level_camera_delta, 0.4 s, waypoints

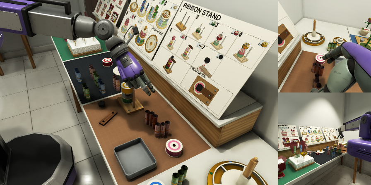R 24 427 602, 46 88 13, 29 -1 -96, 72, tips 15 4 122, 24 91 123, 6 91 123, -9 32 78, -18 32 70. Base. Camera 616, 0 61 79, 100 0 0

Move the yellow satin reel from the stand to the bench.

R431513608501526501501t500500500i500499500m500500500r500500500l500500500 B500500500
